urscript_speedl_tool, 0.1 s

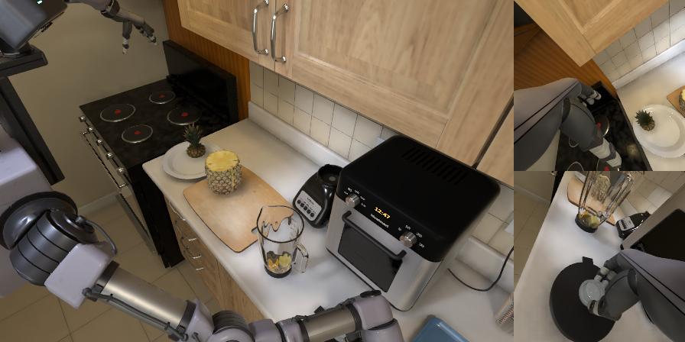R 218 888 355, 0 100 0, -15 0 99, 32, tips 15 22 124, 23 71 125, 5 67 126, -12 63 122, -32 64 110. L -432 410 1159, 0 100 0, -69 0 -72, 96, tips 15 12 123, 26 -105 124, 5 -106 125, -16 -106 122, -40 -102 103. Base. Camera 1841, -1 66 75, 100 2 0

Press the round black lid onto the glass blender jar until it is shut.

speedl(in_tool([0.006, 0.010, 0.006, 0.00, 0.00, 0.00]), a=5) # right
rq_move(210) # right
set_thumb([0.000, 0.000, 0.000]) # right
set_index([0.000, 0.000, 0.000]) # right
set_middle([0.000, 0.000, 0.000]) # right
set_ring([0.000, 0.000, 0.000]) # right
set_little([0.000, 0.000, 0.000]) # right
speedl(in_tool([0.000, 0.000, 0.000, 0.00, 0.00, 0.00]), a=5) # left
rq_move(0) # left
set_thumb([0.000, 0.000, 0.000]) # left
set_index([0.000, 0.000, 0.000]) # left
set_middle([0.000, 0.000, 0.000]) # left
set_ring([0.000, 0.000, 0.000]) # left
set_little([0.000, 0.000, 0.000]) # left
set_base([0.000, 0.000, 0.00])
